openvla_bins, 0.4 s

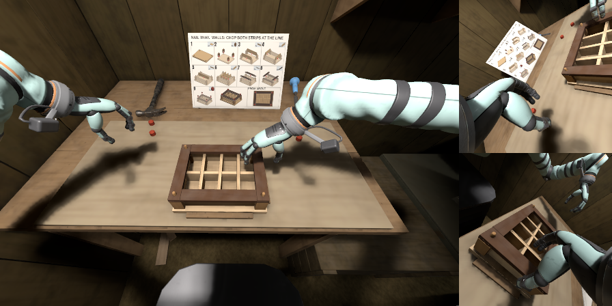R 85 18 419, 0 64 77, -100 -2 2, 67, tips 12 1 104, 20 80 105, 5 82 105. L -275 -51 400, 0 63 77, -51 67 -55, 40, tips 13 -13 105, 18 -66 106, 3 -65 105. Base. Head 1 42. Camera 460, 0 -63 -77

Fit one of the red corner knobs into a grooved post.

151 82 161 130 148 152 131 128 133 128 128 121 128 128 119 128 128 128 128 128 128 128 127 128 128 128 128 128 128 128 128 128 128 128 128 128 128
